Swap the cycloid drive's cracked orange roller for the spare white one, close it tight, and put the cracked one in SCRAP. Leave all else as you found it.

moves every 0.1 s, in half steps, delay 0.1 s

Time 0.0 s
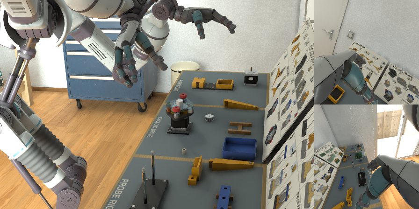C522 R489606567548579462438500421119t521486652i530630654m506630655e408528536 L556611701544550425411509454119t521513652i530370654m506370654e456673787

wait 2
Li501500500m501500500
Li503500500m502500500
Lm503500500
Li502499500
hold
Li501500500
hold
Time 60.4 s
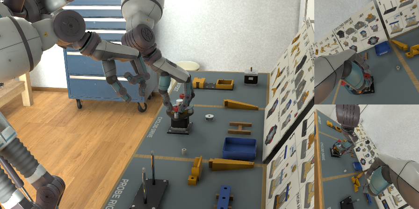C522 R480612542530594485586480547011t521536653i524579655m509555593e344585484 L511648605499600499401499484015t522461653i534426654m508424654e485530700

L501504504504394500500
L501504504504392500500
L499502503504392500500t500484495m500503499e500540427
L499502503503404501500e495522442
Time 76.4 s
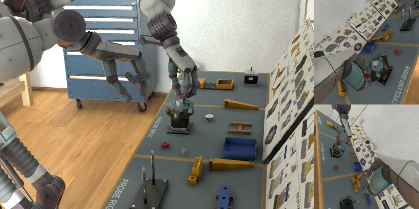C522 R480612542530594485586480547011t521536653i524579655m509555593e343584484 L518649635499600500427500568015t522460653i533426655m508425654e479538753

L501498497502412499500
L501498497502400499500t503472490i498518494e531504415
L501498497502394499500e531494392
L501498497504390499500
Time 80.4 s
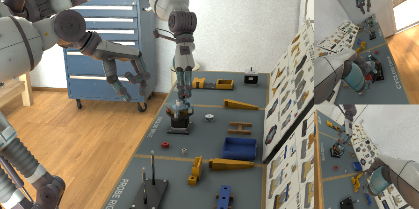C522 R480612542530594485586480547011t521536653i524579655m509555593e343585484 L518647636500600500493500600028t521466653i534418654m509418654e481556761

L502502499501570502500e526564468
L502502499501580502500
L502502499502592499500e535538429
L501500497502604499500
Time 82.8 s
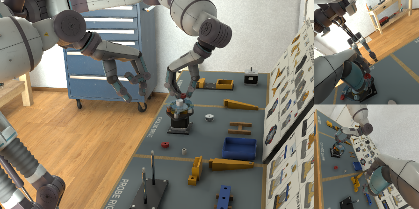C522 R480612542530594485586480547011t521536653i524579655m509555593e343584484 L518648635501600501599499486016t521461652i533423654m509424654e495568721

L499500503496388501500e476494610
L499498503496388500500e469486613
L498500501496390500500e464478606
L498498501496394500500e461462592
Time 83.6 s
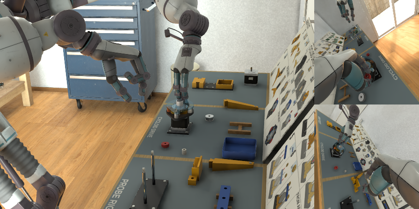C522 R480612542530594485586480547011t521536653i524579655m509555593e343585484 L518648636500600501515499599016t521461653i533424654m509425654e483555756

L497500497499468498500
L497500497500474500500
L497500499500474500500
L496500500499474498500e486424458
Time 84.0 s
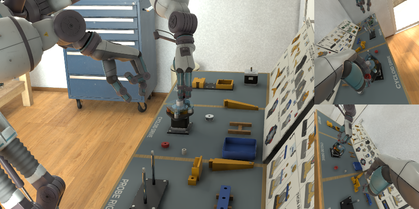C522 R480612542530594485586480547011t521536653i524579655m509555593e344585484 L518648636499600500486499599016t520462653i533425654m509425654e480542754

L495500498499474498500t504486496
L497500499500474500500e483420440
L497502499500474500500e486444454
L496502500502474499500e491468476
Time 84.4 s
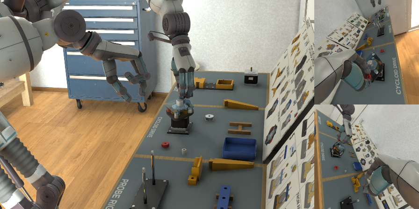C522 R480612542530594485586481547011t521536653i524579655m509555593e344585484 L518648636500600500467500594016t521461653i533425654m509425654e477526745

L496500500502476499500e496486489
L495500498500478500500
L495502498500476500500
L495502498500476500500
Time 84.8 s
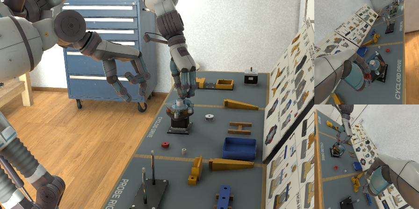C522 R480612542530594485586480547011t521536653i524579655m509555593e343584484 L518648636500600500450500587016t521461653i533424654m509425654e476523742

L495500498500476500500e511548534
L497500497500476500500e512552532
L497500497500476500500e512550530
L497500497500472500500e512550525
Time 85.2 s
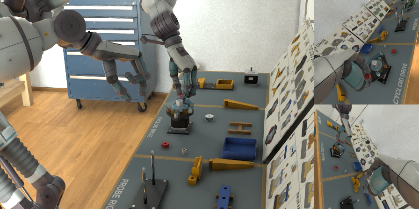C522 R480612542530594485586480547011t521536653i524579655m509555593e343585484 L518648636499600500435499576016t521461652i533424654m509425654e478532750

L497502497500452500500
L497500497501430497500
L497500497501414497500
L499502496502400499500e532504417
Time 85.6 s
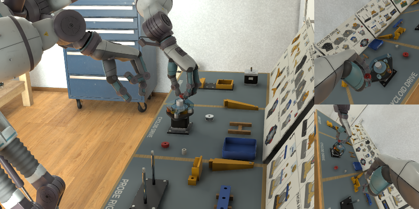C522 R480612542530594485586481547011t521536653i524579655m509555593e343585484 L518648636499600500412499548016t522461652i533424654m509425654e481541751

L499502496502392499500e533494391
L499500496504390499500e530496379
L500500496504390499500e527508382
L501502497504390500500e523516393
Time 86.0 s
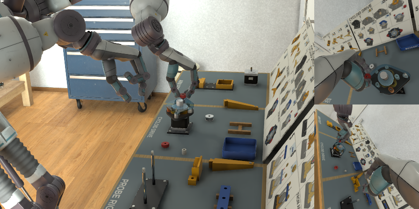C522 R480612542530594485586481547011t521536653i524579655m509555593e344585484 L518648636499600498404499472016t522461652i533424654m509425654e487542732

L501502497504390500500e517516399
L501502497504390500500e511514412
L502500499504410500500
L502500499504454500500
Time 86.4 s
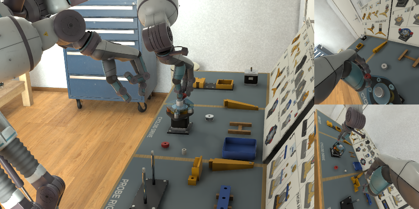C522 R480612542530594485586481547011t521536653i524579655m509555593e344585484 L518648635500600498456499410016t522461653i533424654m509425654e491545712

L500500500503488501500
L501500502
Lt502489497i499505498m499505498
Lt501494499i500503499m500502499
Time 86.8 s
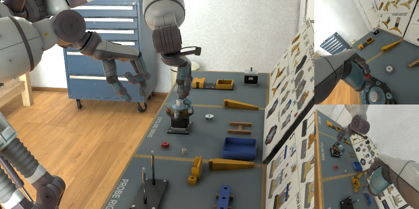C522 R480612542530594485586480547011t521536653i524579655m509555593e344585484 L518648635500600500475500403016t522461653i533424654m509425654e492547708

Lt500499500i500501500m501500500
L501500502500502500500t500501500i500499500m500499500
L500496500m500499500
L500496500500522500500i500499500m500499500e495482508
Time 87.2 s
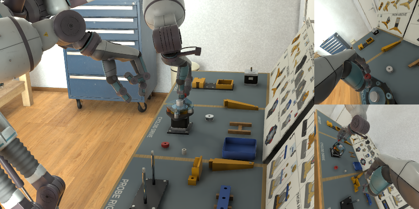C522 R480612542530594485586480547011t521536653i524579655m509555593e344585484 L518648635500600500474500403019t522463653i534423654m509424654e492547709

L502496499500566500500t500500499i500498500m500498500
L500498500500598500500t500502500i500497500m500497500e487468561
L497500503498608501500t500502500e483470579
L496498501497610499500
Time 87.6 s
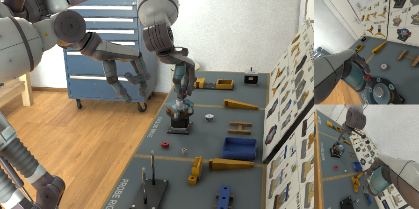C522 R480613542530594485586480547011t521536653i524579655m509555593e343585484 L518648635499600501437500423022t522464652i534421654m509422654e490542715

L498498501497612499500i500499500m500498500e477486607
L498502501498612501500m500498500e474496615
L498500501496610501500t499501500e470506621
L498500501496604500500i500499500e469510608
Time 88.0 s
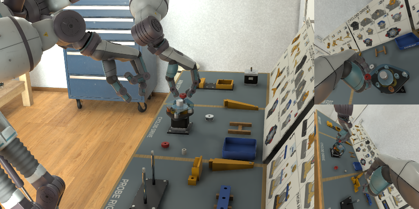C522 R480612542530594485586480547011t521536653i524579655m509555593e343584484 L518648635500600502400500495025t522465653i534419654m509419654e485539735

L499500503496592500500
L501498502496582501500e474496561
L500500500494568502500
L502500499496550501500e485470506
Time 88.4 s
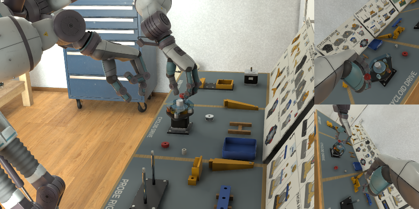C522 R480612542530594485586480547011t521536653i524579655m509555593e343585484 L518648636500600502421499561027t521466653i534418654m509419654e480539752

L500500500497538503500e487456484
L502498499499536503500
L500500500498536501500
L502498499498534501500e502514512
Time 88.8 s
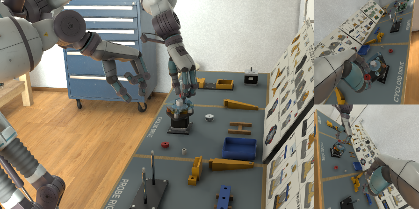C522 R480612542530594485586480547011t521536653i524579655m509555593e344585484 L518648635500600501443499582027t521466653i534418654m509419654e477532750

L503500501498536501500e511564541
L503502501498540501500e516598554
L503502501500542500500e516610552
L503500501500542500500
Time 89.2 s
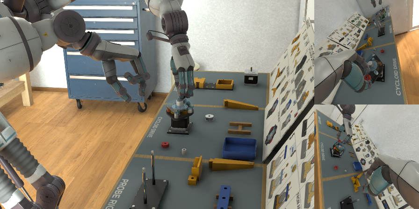C522 R480612542530594485586480547011t521536653i524579655m509555593e343585484 L518647635500600500471500596027t521466653i534418654m509419654e479542756

L501502502501542502500
L500498500499548503500
L500500500500560500500e519568488
L502502499500570500500
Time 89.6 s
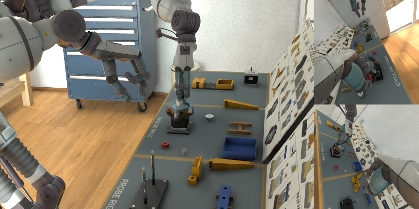C522 R480612542530594485586480547011t521536653i524579655m509555593e344585484 L518647635500600500505500600027t521466653i534418654m509419654e482560761

L501502497501582502500e532552445
L502506499503596501500e538542421
L501502497502606499500e539524401
L501502497503610501500
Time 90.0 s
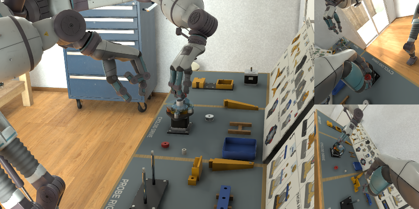C522 R480612542530594485586481547011t521536653i524579655m509555593e344585484 L518647636501600499561500579027t521466653i534418654m509419654e488572751

L501500497504610500500e533508385
L499504498506610500500e526492385
L501500497506610498500e518472390
L501498497505610496500
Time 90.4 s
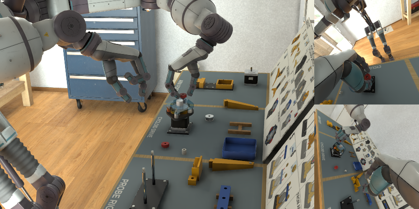C522 R480613542529594485586481547011t521536653i524579655m509555593e344585484 L518648635500600498600501508027t521466653i534418654m509419654e494574729

L500498500505610496500e507476418
L500502500506612498500e499446430
L502500499505590496500t500498500i500502500m500503500e497446448
L500502500505544496500t500496500i500504500m500505500
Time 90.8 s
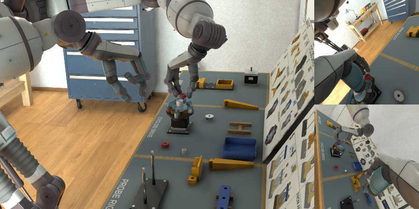C522 R480612542529594485586481547011t521536653i524579655m509555593e344585484 L518648635499600498573499432027t521466653i534418654m509419654e496567713

L501506502
Li500504500m500504500
L503502501502498499500t500502500i500504500
Lt501499500i499500500m500501500
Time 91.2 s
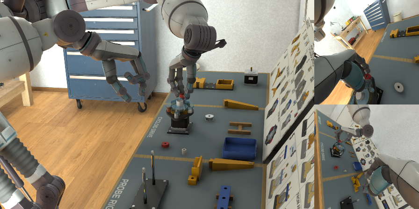C522 R480612542530594485586480547011t521536653i524579655m509555593e343585484 L518648635500600499559500419020t521463653i534422654m509424654e496565710

L500502500502476499500t501492498i499501499m500503498e500502504
L500502500499434498500t502486496i499505498m499506497
L503502501499402498500t501485496i499506498m499507497e500520545
L501500504498390501500i499507498e499514558
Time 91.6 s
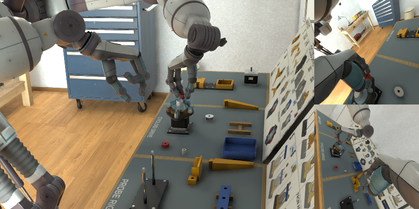C522 R480612542530594485586480547011t521536653i524579655m509555593e343585484 L518648635501600500576500435017t521462652i533423654m509425654e496566712

L501500502498390501500e493506576
L501500502498390501500t502487497
L499500503496388501500e482500603
L498500501496388501500
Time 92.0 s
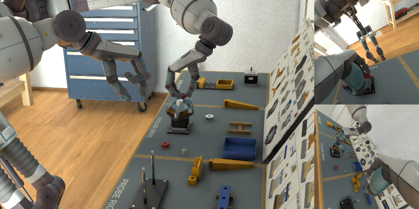C522 R480612542530594485586480547011t521536653i524579655m509555593e343584484 L518648635501600502599499511016t520461652i533424654m508425653e494568726

L498498501496390501500e467482609
L498500501496390500500
L498500501496394500500e461458592
L498498501496406500500
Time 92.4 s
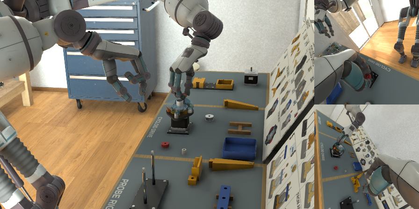C522 R480612542530594485586480547011t521536653i524579655m509555593e343584484 L518649635500600502559498581016t521461653i533424654m508426653e488564748

L497498499496416500500e466426539
L497500499496434500500
L497500499497458499500
L497500499497472499500
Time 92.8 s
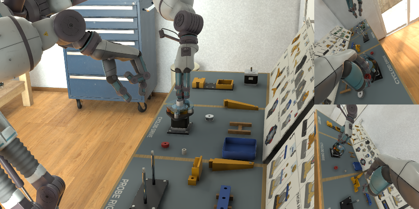C522 R480612542530594485586480547011t521536653i524579655m509555593e343584484 L518648636499600501501499600016t520462653i533425654m508426654e481549756

L497500499499474498500e488442479
L497500499500474500500
L497500497500476500500e487426456
L497500499500476500500
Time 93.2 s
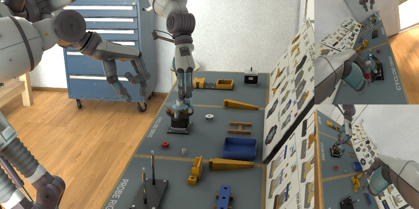C522 R480612542530594485586481547011t521536653i524579655m509555593e344585484 L518648635500600500480500598016t520462653i533425654m508426654e479538752

L497500499500474500500e482422443
L497500499500474500500t504486496e487450460
L496500500502476499500e492472479
L496502500502476499500e496486491
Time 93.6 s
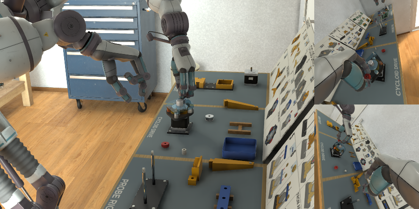C522 R480612542530594485586480547011t521536653i524579655m509555593e344585484 L518648635499600500462500593016t520462653i533425654m508425654e476524743

L496502500500476500500
L495500498500476500500
L497500497500476500500
L497500497499476498500e511554541
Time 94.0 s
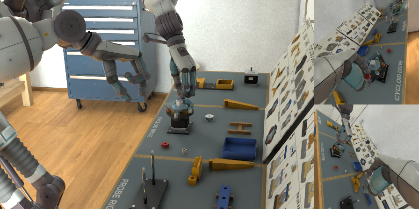C522 R480612542530594485586480547011t521536653i524579655m509555593e343584484 L518648636499600500446499584016t520461652i533424654m508425654e476524744

L497500497499476498500e511556541
L497500499500476500500e512550530
L497500497500472500500e513550523
L497500497500452500500
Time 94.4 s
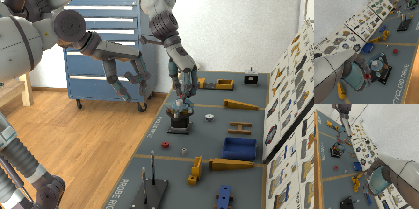C522 R480612542530594485586480547011t521536653i524579655m509555593e343585484 L518648636499600500431500573016t520461652i533424654m508425654e478534751

L497500497500428500500
L497500497502412499500
L499500496502400499500e532506417
L499502496502394499500e532498389
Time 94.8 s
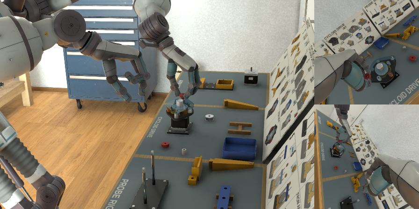C522 R480612542530594485586481547011t521536653i524579655m509555593e343584484 L518648636499600499405499532016t521461652i533424654m508425654e482542748

L499500496504390499500e530496383
L499500498504390499500e527508380
L501502497504390499500
L501502497504390500500e517516399
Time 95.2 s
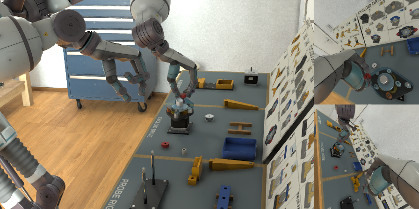C522 R480612542530594485586481547011t521536653i524579655m509555593e344585484 L518648635500600498412499453016t521461652i533424654m508425654e489542726

L502502499505390502500e510510410
L500500500504410500500
L500500500504454500500
L500500500503486501500
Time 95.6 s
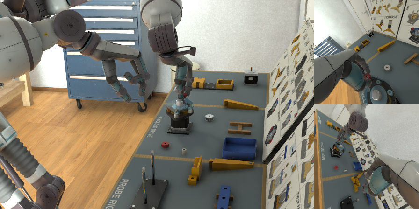C522 R480612542530594485586481547011t521536653i524579655m509555593e344585484 L518648635501600499469499405016t521461652i533424654m508425653e491546710

hold
Lt501488497i499505499m500504499
Lt501494498i500503499m500502499
L501502502500502500500t500499500i500501500m500501500
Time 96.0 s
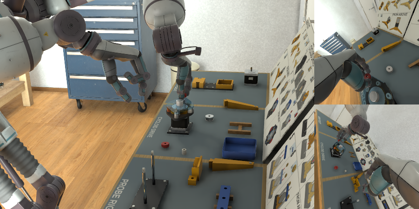C522 R480612542530594485586480547011t521536653i524579655m509555593e343585484 L518648635500600500475500403016t522461652i533424654m508425654e492547708

L501500502t500501500i500500499m500500499
L500496500500502500500i500499500m500499500
L500496500500524500500t500500499i500499500e495482508
L500496500500566500500t500501500i500498500m500498500
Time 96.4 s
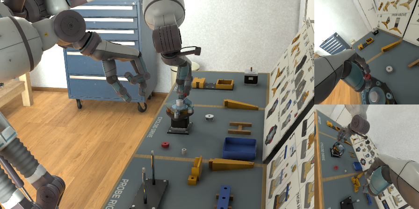C522 R480612542530594485586480547011t521536653i524579655m509555593e343585484 L518648635500600500474500403019t521464653i534423654m508424654e492547709

L500496500500598500500m500498500e486466559
L499500503500608500500t500501500m500498500
L499498503497610499500m500499500e480478593
L498500501496610500500i500499500m500497500
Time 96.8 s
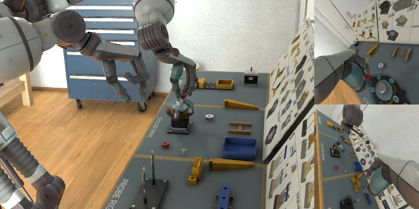C522 R480612542530594485586480547011t521536653i524579655m509555593e343584484 L518647635500600501422500438022t521464653i534421654m508422654e489541719

L498500501496610501500t500501501i500498501e473496613
L499500503498610501500
L498498501496606500500m501499501e468508607
L499500503494592500500
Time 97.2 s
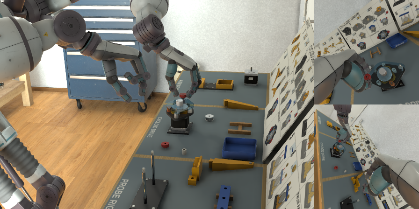C522 R480612542530594485586480547011t521536653i524579655m509555593e343584484 L518648635500600502401499515026t521465653i534419655m508419654e484539741

L500498500496582501500e476496554
L500500500496568501500
L502498499496550501500e484470508
L501500502496538501500e486456486
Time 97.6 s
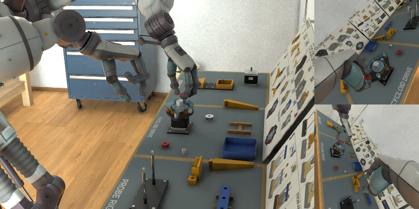C522 R480612542530594485586480547011t521536653i524579655m509555593e343584484 L518648635500600502429499570026t521466653i534419655m509419655e479538753

L500500500498536501500i500499500
L500500500499536503500e496480489
L504498499499534503500e504518511
L504500500498536501500e511562539
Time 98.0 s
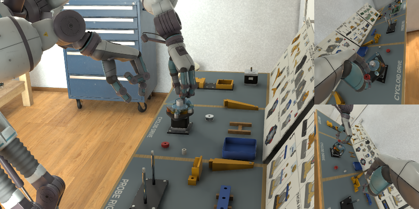C522 R480612542530594485586480547011t521536653i524579655m509555593e343585484 L517647635500600501452500588027t521466653i534418655m509419655e477531750

L503502501498538501500e516598552
L501502502500542500500e517612549
L501500502500542500500
L503500501498542501500
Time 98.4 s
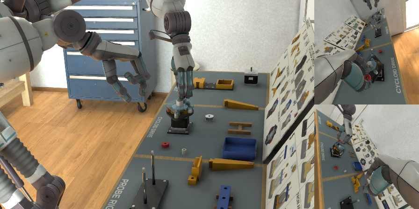C522 R480612542530594485586480547011t521536653i524579655m509555593e343585484 L518647635500600501479500598027t521466653i534418655m509419655e480548759

L502500499498548501500
L500502500501560502500e520568486
L500502500501570502500
L502502499500582500500e531550447
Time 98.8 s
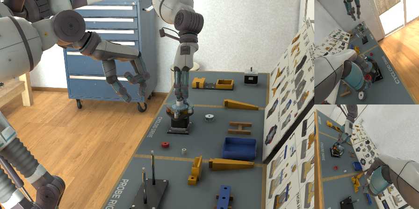C522 R480612542530594485586480547011t521536653i524579655m509555593e343585484 L518647636500600500517500599027t521466653i534418655m509419655e483564760

L504502499502596499500
L501500497503606501500e540526399
L500502496504610500500
L500500496504610499500e533506385
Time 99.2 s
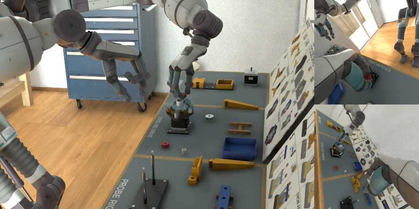C522 R480612542530594485586481547011t521536653i524579655m509555593e344585484 L518647636500600499576501565027t521466653i534418655m509419655e490573746

L499504498504610499500e526488385
L502500499506610498500e518472390
L502500499506612498500e511474401
L500500500506612498500e507478418
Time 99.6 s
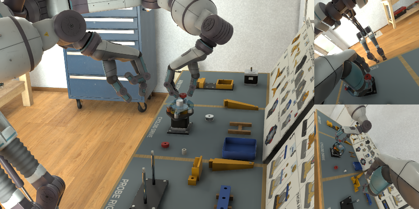C522 R480612542530594485586481547011t521536653i524579655m509555593e344584484 L518648635500600497599500488027t521466653i534418655m509419655e495572724

L500502500505610496500e500452429
L502500499505588496500t500496500i500504500m500504500e496446450
L502500499505544496500t500494500i500506500m500506500
L501506502t500494500i500506500m500506500
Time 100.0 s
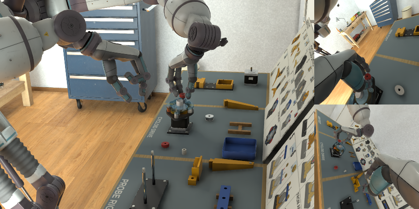C522 R480612542530594485586480547011t521536653i524579655m509555593e343584484 L518648635498600498563500422025t521465653i534419655m509420655e496565711

Lt500498499i500501499m500501499
L503502501501498497500t501491497i499503498m499502498
Lt502485495i499505498m499505497
L501502502502476499500t503483495i499507498m499506497
